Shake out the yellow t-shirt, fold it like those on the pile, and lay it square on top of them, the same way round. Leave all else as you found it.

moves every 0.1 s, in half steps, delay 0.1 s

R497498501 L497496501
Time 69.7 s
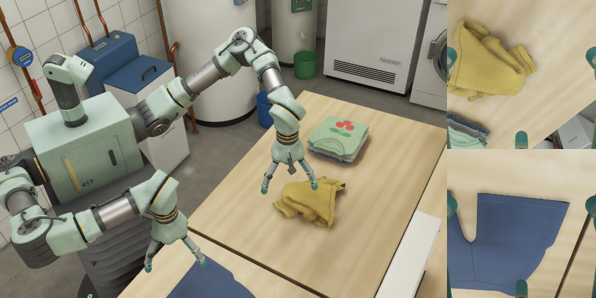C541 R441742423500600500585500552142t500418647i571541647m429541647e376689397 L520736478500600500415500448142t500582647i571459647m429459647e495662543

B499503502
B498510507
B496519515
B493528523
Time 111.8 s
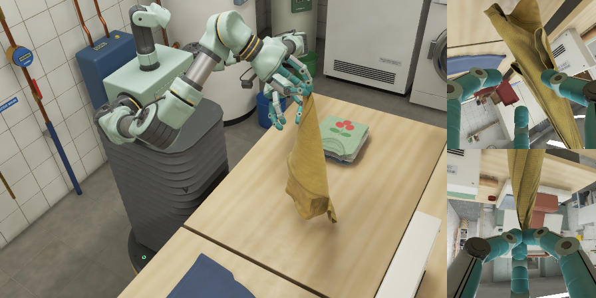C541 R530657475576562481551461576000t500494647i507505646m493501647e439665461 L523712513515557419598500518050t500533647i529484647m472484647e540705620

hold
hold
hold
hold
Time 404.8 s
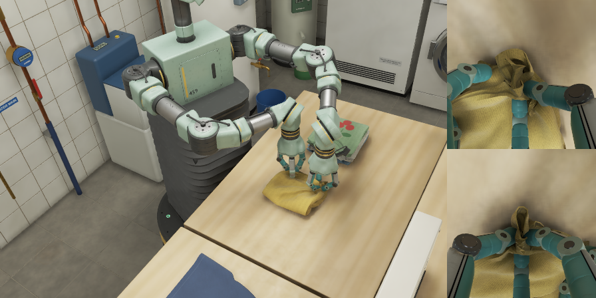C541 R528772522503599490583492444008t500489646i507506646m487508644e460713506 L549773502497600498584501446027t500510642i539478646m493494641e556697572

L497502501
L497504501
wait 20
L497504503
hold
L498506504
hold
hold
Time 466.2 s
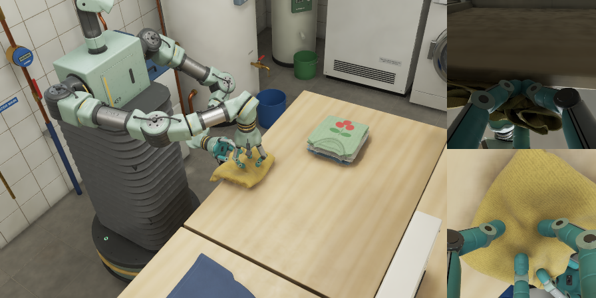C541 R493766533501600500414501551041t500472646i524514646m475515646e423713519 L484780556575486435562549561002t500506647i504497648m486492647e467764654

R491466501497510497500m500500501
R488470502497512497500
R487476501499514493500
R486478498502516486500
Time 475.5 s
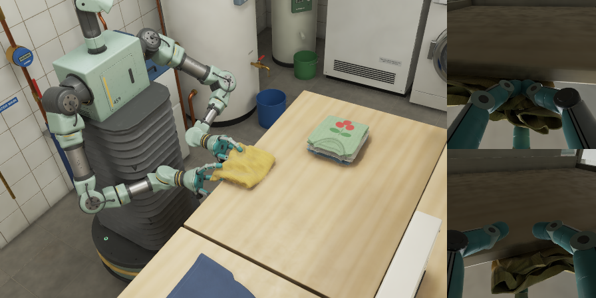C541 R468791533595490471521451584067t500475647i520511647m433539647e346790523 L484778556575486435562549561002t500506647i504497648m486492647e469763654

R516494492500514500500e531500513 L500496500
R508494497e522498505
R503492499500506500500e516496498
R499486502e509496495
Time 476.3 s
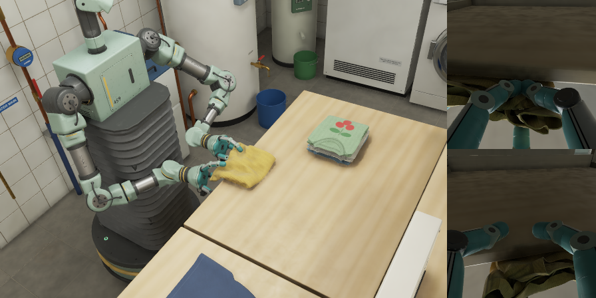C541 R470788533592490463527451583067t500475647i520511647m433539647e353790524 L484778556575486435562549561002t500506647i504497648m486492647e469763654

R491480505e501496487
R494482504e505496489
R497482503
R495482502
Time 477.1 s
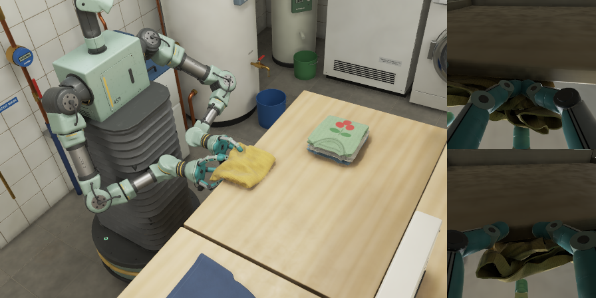C541 R469782534593490463527451583067t500475647i520511647m433539647e352789522 L484778556575486435562549561002t500506647i504497648m486492647e469763654

R496488500
hold
hold
hold
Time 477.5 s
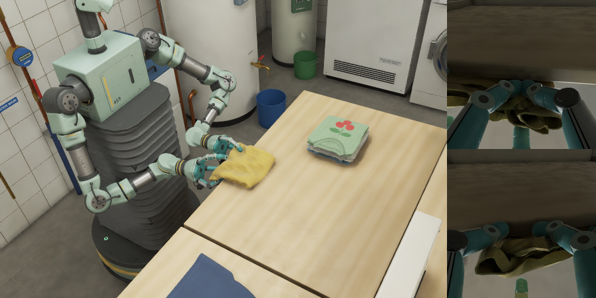C541 R468781534592490463527451583067t500475647i520511647m433539647e352789522 L484778556575486435562549561002t500506647i504497648m486492647e469763654

Rm502499500
Rm509495503
hold
Rm509495502
Rm509495502
Rm509495502
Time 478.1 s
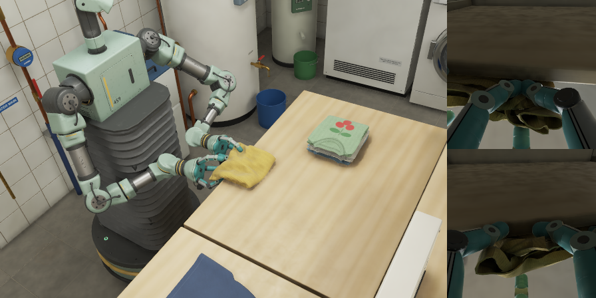C541 R468781534592490463527451583061t500475647i520511647m441534649e352789522 L484778556575486435562549561002t500506647i504497648m486492647e469763654

Rm509495501
Rm509495501
Rm509495501
Rm509495500
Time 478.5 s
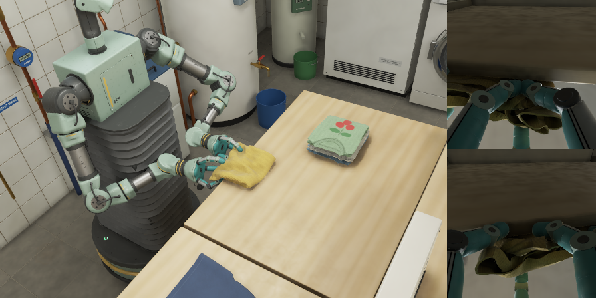C541 R468781534592490463527451583053t500475647i520511647m452528651e352789522 L484778556575486435562549561002t500506647i504497648m486492647e469763654

Rm509495500
Rm509495499
Rm509495499
Rm509495499
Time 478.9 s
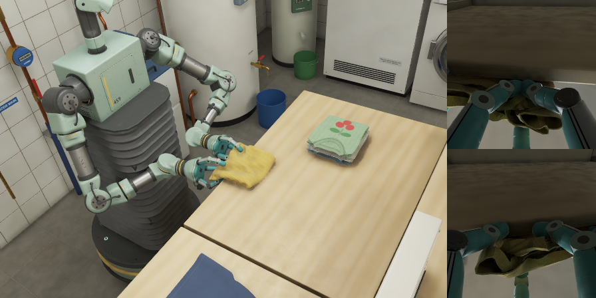C541 R468781534592490463527451583044t500475647i520511647m462522651e352789522 L484778556575486435562549561002t500506647i504497648m486492647e469763654

R497496501m509495498
R497494501
R498492499m505497498
R498492499m504498498
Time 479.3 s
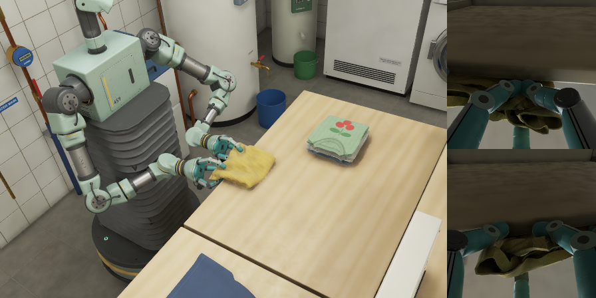C541 R468780534592490463527451583037t500475647i520511647m473516649e352789522 L484778556575486435562549561002t500506647i504497648m486492647e469763654

R500492500m503498498
hold
hold
hold
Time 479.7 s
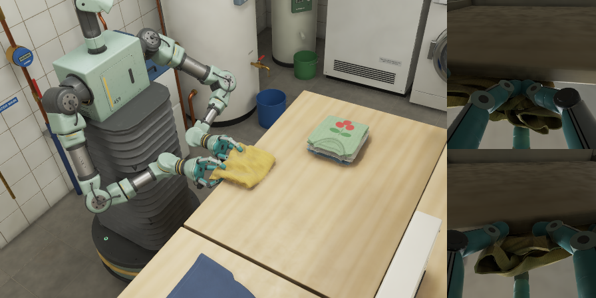C541 R468780534592490463527451583033t500475647i520511647m477514647e352789522 L484778556575486435562549561002t500506647i504497648m486492647e469763654

R497496501t500504500i496498500m504498500e506496491
Rt500505500e507494488
R496494498t500505500i495497500m504498500
R496492498t500505500i495497500m504497500
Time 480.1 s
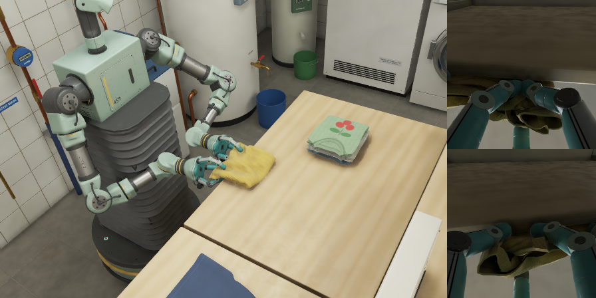C541 R468779534592490463527451583026t500479647i517510647m480512647e353789521 L484778556575486435562549561002t500506647i504497648m486492647e469763654

Rt500505500i495497500m504497500
R497494501t500505500i495497500m505497500
R497496501t500505500i495497500m505497500
Rt500505500i495497500m505497500
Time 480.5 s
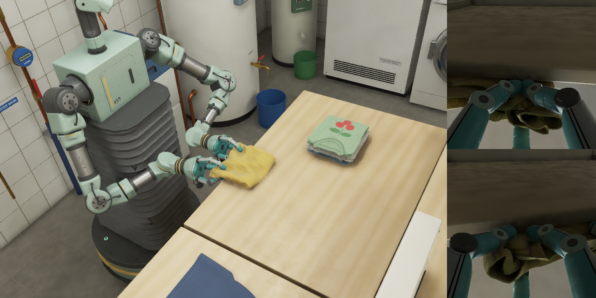C541 R468779534592490463527451583015t500485647i512507647m484509647e353788521 L484778556575486435562549561002t500506647i504497648m486492647e469763654

Rt500505500i494497500m505497500
Rt500505500i494497499m506497499
Rt500506500i493496499m507497499
Rt500506499i492496498m507496498
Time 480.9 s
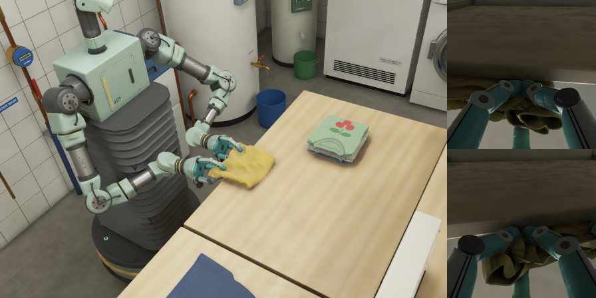C541 R468779534592490463527451583007t500490648i508505648m487507648e353789521 L484778556575486435562549561002t500506647i504497648m486492647e469763654

Rm503498498
Rt500509496i488493493m511494494
Rt500514493i482490488m518490490
Rt500517490i478487484m522487487
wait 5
Re510492485
Re525478460
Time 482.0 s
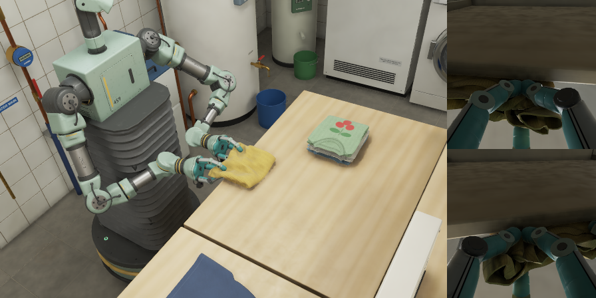C541 R468779534592490463527451583005t500491648i507504649m487507648e353789521 L484778556575486435562549561002t500506647i504497648m486492647e469763654

Re539464442
Re547458437
Re550454441
Re552452446
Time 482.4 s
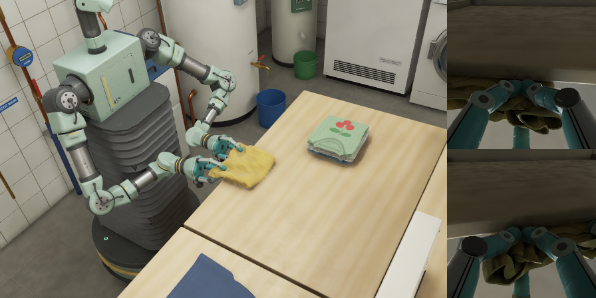C541 R468779534592490463527451583005t500491648i507504649m487507648e358784513 L484778556575486435562549561002t500506647i504497648m486492647e469763654

Re554450453
Re556450458
Re556448462
Re559448468
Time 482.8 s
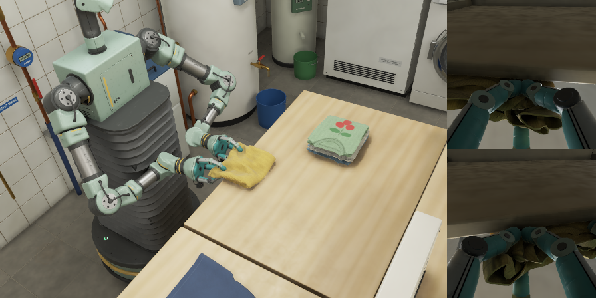C541 R468779534592490463527451583005t500491648i507504649m487507648e368775504 L484778556575486435562549561002t500506647i504497648m486492647e469763654

R500492500502500501500e548454477 L497494501501500503500
R500488500505500504500e530468484 L497488503504502506500
R500482500505500509500 L497482501505500509500
R498480499506500511500 L497480501507500509500
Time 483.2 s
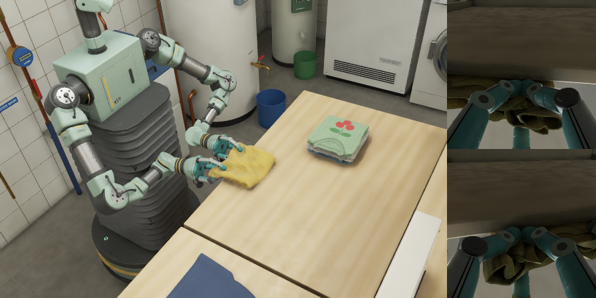C541 R468778534593491463527450582005t500491648i507504649m487507648e376767499 L484777556575487435562550561002t500506647i504497648m486492647e469762654

R498476499506500511500 L499480497507500509500
R498474499508500512500 L501478498509500510500
R498474499510500513500 L501476498508500512500
R498472499510500513500 L499474497509500515500
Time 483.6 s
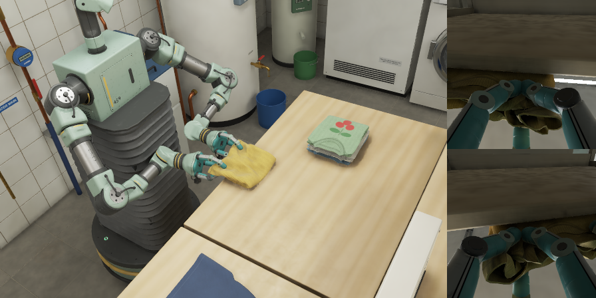C541 R468775534593499463531449580005t500491648i507504649m487507648e376765497 L484774556575495434559551563002t500506647i504497648m486492647e471760655

R498470499510500513500 L499472497509500515500
R501468498509500515500 L499470497509500515500
R502468496511500515500 L501468498511500515500
R503466497511500515500t500517491 L501468498511500515500
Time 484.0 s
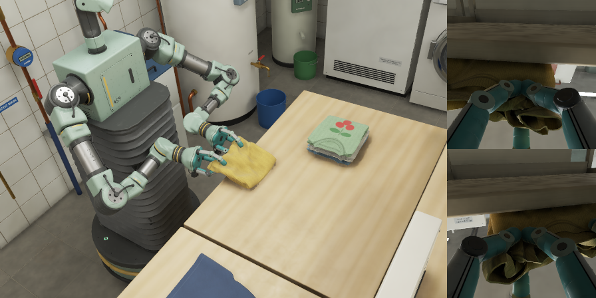C541 R468770534593509463536447577005t500491648i507504649m488507648e377763496 L484770556575506434554552566002t500506647i504497648m486492647e473757656

R503466497513500516500m521488487 L501468498512500518500
R503466497512500518500e519482495 L503466499512500518500e521472491
R504466495513500521500e522478494 L505466498514500519500
R507464494513500521500e526478495 L506466496514500519500
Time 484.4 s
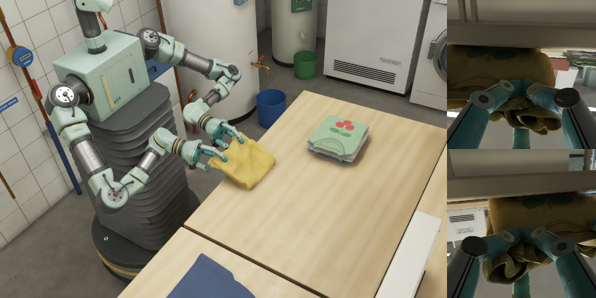C541 R469765533591522465541445573005t500491648i507504649m488507648e379761495 L485766556574518435548552570002t500506647i504497648m487492647e475753655

R509464493513500521500e525476497 L507466494515500521500
R509466493515500521500e527476498 L510464491515500521500
R512464492515500521500 L513462490515500521500
R512464492515500521500 L515464489515500521500
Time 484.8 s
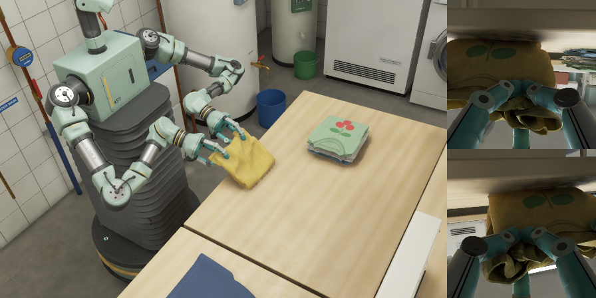C541 R471760532587536467548445568005t500491648i507504649m488507648e383757494 L487760555571533438542552575002t500506647i504497648m487492647e479747652

R515464489514500523500 L515464489514500523500
R518464488516500524500 L515464489516500524500
R519466486516500524500 L515464489516500524500
R519466486517502522500 L516466487517500522500
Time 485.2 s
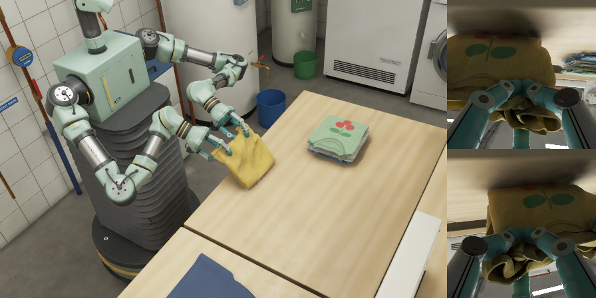C541 R474754530581551471556446563005t500491648i507504649m488507648e389752494 L490755553565549441535550580002t500506647i504497648m487492647e483739648

R517466485517500522500 L516468487516500524500
R517466485516500524500 L516468487516500524500
R517468485514500523500 L516470487516500524500
R521468487514500523500 L517470485515500521500
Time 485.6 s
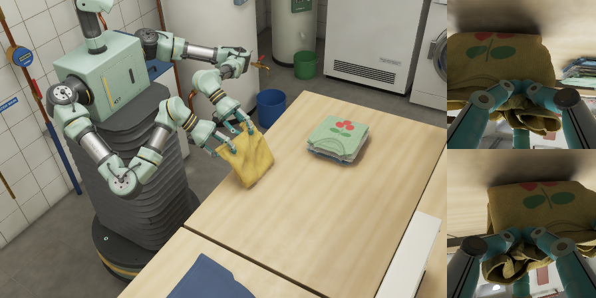C541 R477749527573565477564449557005t500491648i507504649m488507648e395743493 L493750551557563447528546584002t500506647i504497648m487492647e487729644

R523472486515500521500 L521472485515500521500
R524472484515500521500 L524472484515500521500
R522474483515500521500 L525474482515500521500
R522474483515500521500 L523476481515500521500
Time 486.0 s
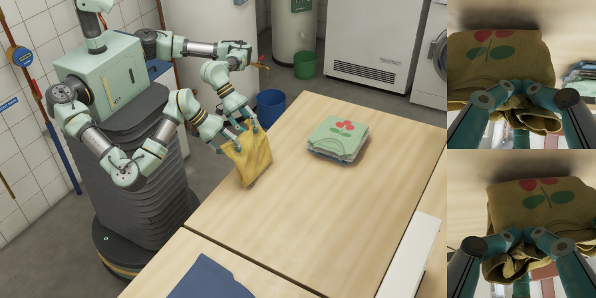C541 R482745525563576484571453553004t500491648i507504649m488506647e400734493 L497746548547575454522541589002t500506647i504497648m487492647e489720640

R520474482515500521500 L523476481515500521500
R520476482516500519500 L525476482515500521500
R520478482514500519500 L522476483513500521500
R518478482514500519500 L521476485513500521500
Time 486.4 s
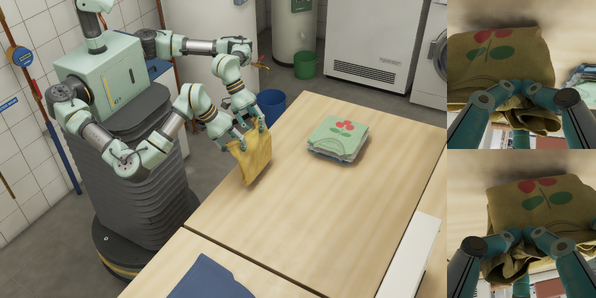C541 R486741522552585491577458549004t500491648i507504649m488506647e404725493 L501742545536585461517535592002t500506647i504497648m487492646e489713634

R517478485514500519500 L519476486512500518500
R515478489512500518500 L517474490512500518500
R513480490510500517500 L513476490511500515500
R512478492509500515500 L511474489511500515500
